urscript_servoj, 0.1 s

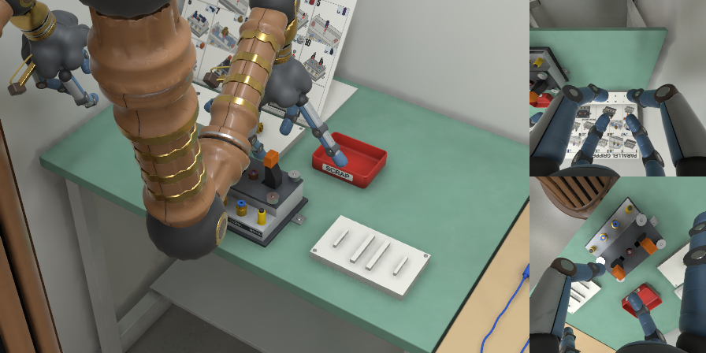R joints -29 7 4 106 -1 -113 16, 529 -35 175, 0 0 -100, 99 14 0, 63, tips 0 -42 179, 143 0 161, 0 41 179, -143 0 161. L joints 9 -37 3 144 3 -79 -48, 380 304 221, 46 6 -88, -72 61 -33, 50, tips 0 35 179, 35 0 179, 0 -35 179, -34 0 179. Torso joints 645. Base. Camera -348 -800 1102, 56 50 -66, 67 -74 0
servoj([-0.5013, 0.1228, 0.0778, 1.8533, -0.0092, -1.9731, 0.2775]) # right
rq_move(173) # right
set_thumb([0.000, -0.042, 0.179]) # right
set_index([0.143, 0.000, 0.161]) # right
set_middle([0.000, 0.041, 0.179]) # right
set_ring([-0.143, 0.000, 0.161]) # right
servoj([0.1611, -0.6390, 0.0515, 2.5090, 0.0572, -1.3844, -0.8364]) # left
rq_move(190) # left
set_thumb([0.000, 0.035, 0.179]) # left
set_index([0.035, 0.000, 0.179]) # left
set_middle([0.000, -0.035, 0.179]) # left
set_ring([-0.034, 0.000, 0.179]) # left
set_torso([0.645])
set_base([0.000, 0.000, 0.0000])

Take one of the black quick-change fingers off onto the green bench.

servoj([-0.5000, 0.1166, 0.0776, 1.8417, -0.0085, -1.9555, 0.2763]) # right
rq_move(163) # right
set_thumb([0.000, -0.045, 0.179]) # right
set_index([0.146, 0.000, 0.158]) # right
set_middle([0.000, 0.045, 0.179]) # right
set_ring([-0.146, 0.000, 0.158]) # right
rq_move(191) # left
set_thumb([0.000, 0.034, 0.178]) # left
set_index([0.035, 0.000, 0.178]) # left
set_middle([0.000, -0.034, 0.178]) # left
set_ring([-0.034, 0.000, 0.178]) # left
